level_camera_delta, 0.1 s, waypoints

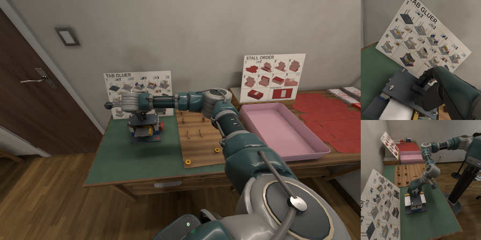R -213 485 471, -1 100 3, -8 -3 100, 28, tips 15 25 124, 24 68 126, 6 68 126, -10 41 59, -21 40 54. Base. Head -30 47. Camera 618, 0 73 68, 100 0 0

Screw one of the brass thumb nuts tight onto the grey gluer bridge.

R500498500500500500501t500500500i500501500m500501500r501497504l500500502 B500500500 E503500
